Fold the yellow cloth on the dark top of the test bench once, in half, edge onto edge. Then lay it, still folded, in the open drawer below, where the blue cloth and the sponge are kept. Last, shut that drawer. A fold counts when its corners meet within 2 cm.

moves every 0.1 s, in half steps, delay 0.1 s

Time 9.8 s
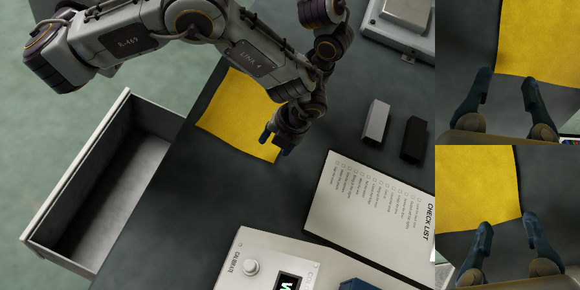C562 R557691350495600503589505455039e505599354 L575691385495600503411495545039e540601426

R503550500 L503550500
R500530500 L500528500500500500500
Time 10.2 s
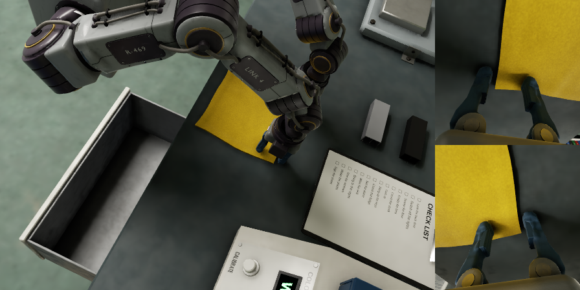C562 R558699349494600503589506455039e509606353 L576699385495600503411494545039e543607423

R500502500
hold
L500502500
R500504500 L500504500
R500506500 L500506500
R500508500 L500506500
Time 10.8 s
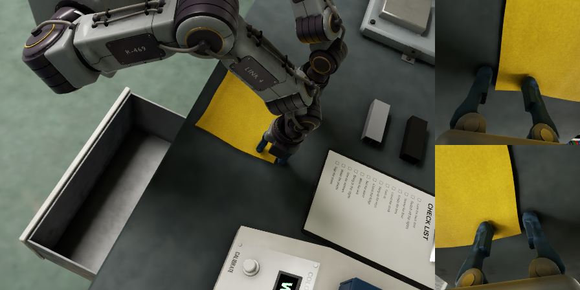C562 R558699349495600502589506455039e509606353 L576699385495600503411494545039e544608423

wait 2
R496508501500500500492 L497506503499500499492
R494506503499500499484 L494506503499500499484
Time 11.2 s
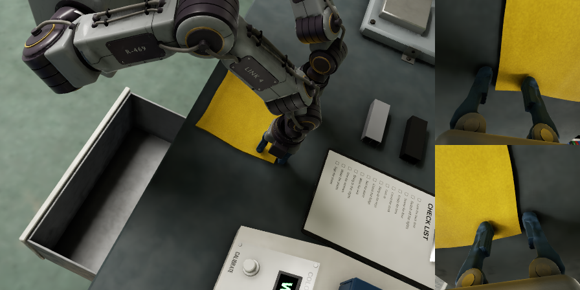C562 R558699349495600502589506455039e509606353 L576699385495600503411494545039e544608423

R490506504 L491506506499500499500
R489506505499500499477 L489506505497500497481
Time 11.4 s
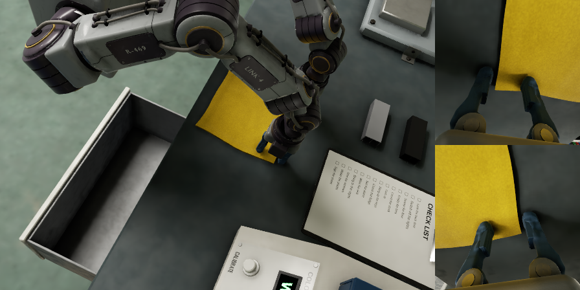C562 R558699349496600502589505455039e509605353 L576699385496600502411495545034e543607423

R487506507500500497500e494492494 L489506505499500496500
R490506504499500496490e494492491 L490506504499500496492
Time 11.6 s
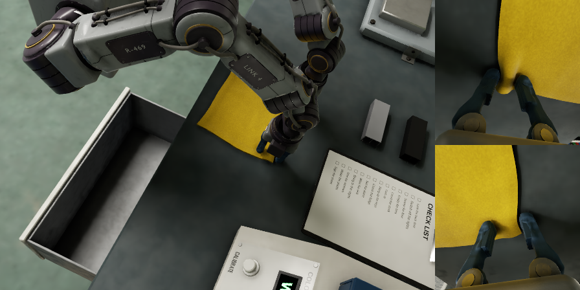C562 R557699350496600502589505455027e509605354 L575699386496600502411495545017e543606424

R490506504499500496491e494492491 L490506504499500496500
R489506505497500497492e496494496 L490504504499500496495
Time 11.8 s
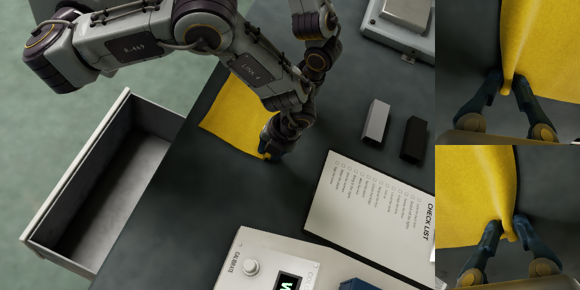C562 R556699350497600502589503455016e508604353 L574699386497600502411497545011e543606424

R487506507497500497492 L489504505499500496500
R487506507497500497492 L487504507
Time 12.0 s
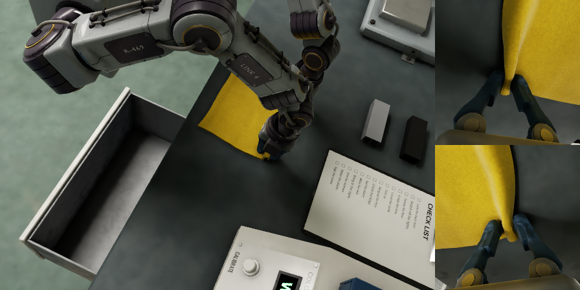C562 R556699350498600501589502455016e508603352 L574699386499600501411498545007e542605424

R491506506499500496494 L490504504499500499500
L494504503
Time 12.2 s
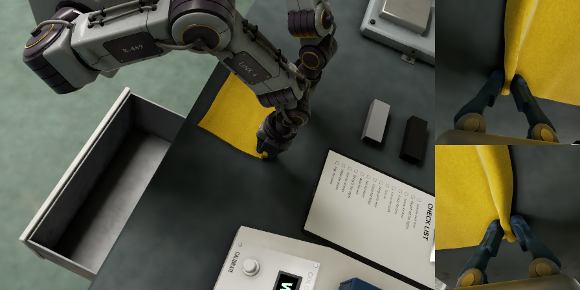C562 R555699351499600500589501455008e507602353 L573699387500600501411500545006e542604424

R494506503500500500500
hold
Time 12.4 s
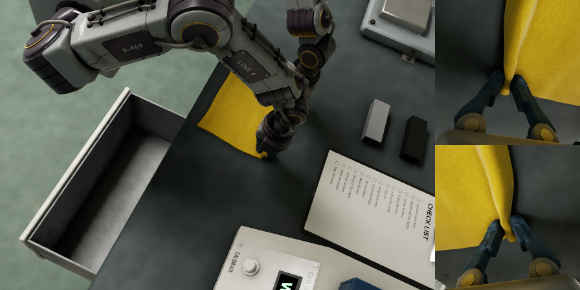C562 R555699351500600500589500455007e507602353 L572699387500600500411500545006e542604425

R497504503500500500490
hold
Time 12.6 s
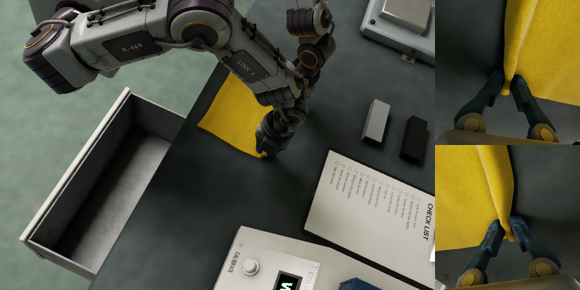C562 R554699351500600500589500455006e507602353 L572699387500600500411500545006e542603425

hold
hold
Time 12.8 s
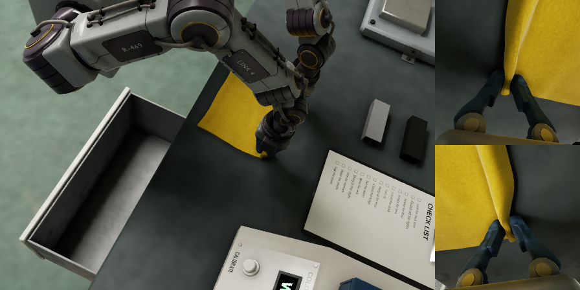C562 R554699351500600500589500455005e507602353 L572699387500600500411500545006e542603425

hold
R496490501499500499500 L494490503499500499500
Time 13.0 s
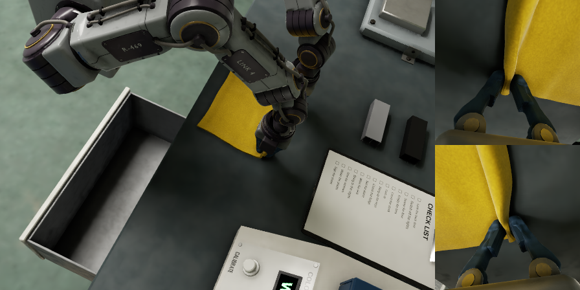C562 R554699351500600500589500455004e507602353 L572699387500600500411500545006e542603425

R493472504499500496500 L491472506497500494500
R483452508496500493500 L483452508496500490500
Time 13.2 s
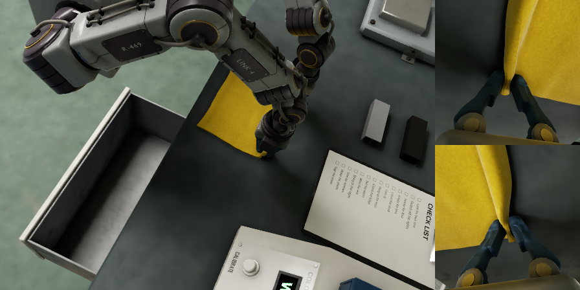C562 R554698351501600500589499455004e507602353 L572698387501600500411501545006e542603425

R474438514495500489500 L474440511495500489500
R460440519493500487500e443440508 L462442518493500487500
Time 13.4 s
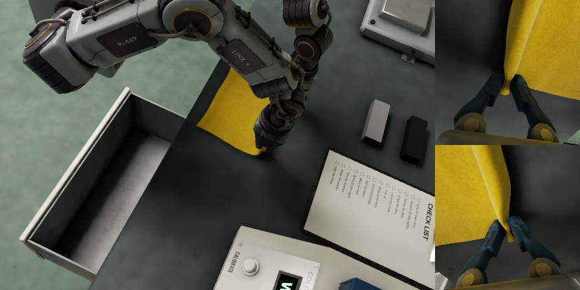C562 R553694352504600498589496455004e504598354 L570694388504600498411505545006e539599426

R449448525493502487500e438442505 L450450523493500487500
R439464529493500487500e439450503 L440464527493502487500e457448539
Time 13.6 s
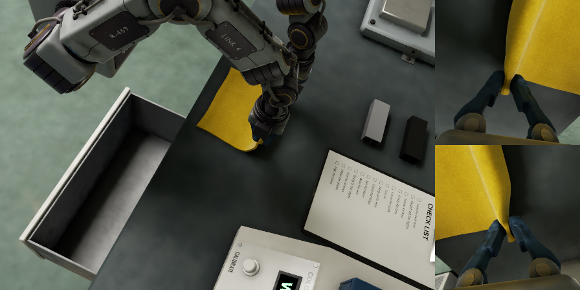C562 R549688354508600496589491455004e499593355 L567688389508600496411509545006e536594429

R434476533493500487500e445458500 L433476529493500487500e458456535
R430492537493500487500e453466503 L430492531493500487500
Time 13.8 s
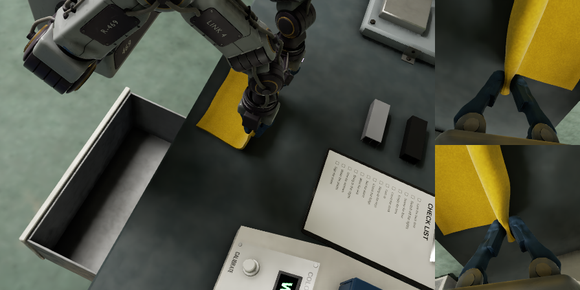C562 R544685356513599494588486455004e494588356 L561685392513599493412514545006e531589433

R430506534493500487500e466476502 L430506531493500487490
R436520531493500487500e483490500 L436520529493500487500
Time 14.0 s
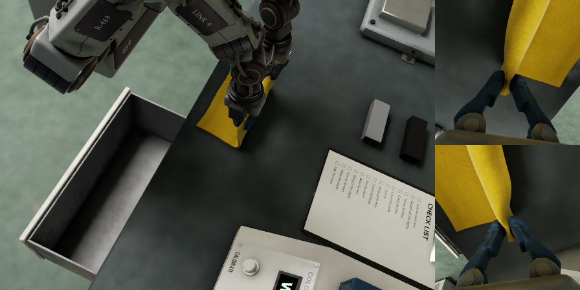C562 R537684360517598492588481455004e489584356 L555685394517598491412519544006e528585436

R444530526493500487500e500502497 L444530526496500487500
R457536522493500487500e518512499 L457536519495500489500e497506483
